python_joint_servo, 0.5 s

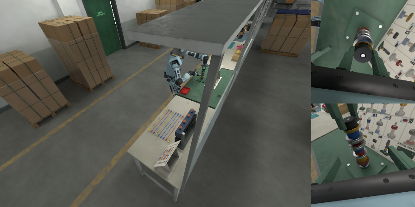R joints 45 55 -57 136 4 -38 -128, 441 -109 995, 74 60 -31, 63 -78 0, 110. L joints 95 1 -67 74 73 -108 155, 500 -34 1044, 0 -1 -100, 100 -5 0, 38. Torso joints 477. Base. Camera 442 -2267 2272, -28 67 -69, 94 32 -7
right.servo_j([0.794, 0.959, -0.998, 2.368, 0.074, -0.670, -2.238])
right.gripper.move(0.110)
left.servo_j([1.666, 0.018, -1.170, 1.296, 1.265, -1.884, 2.711])
left.gripper.move(0.038)
torso.move(0.477)
base.move(0.000, 0.000, 0.000)

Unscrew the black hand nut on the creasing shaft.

left.servo_j([1.660, 0.015, -1.161, 1.296, 1.256, -1.891, 2.708])
left.gripper.move(0.056)
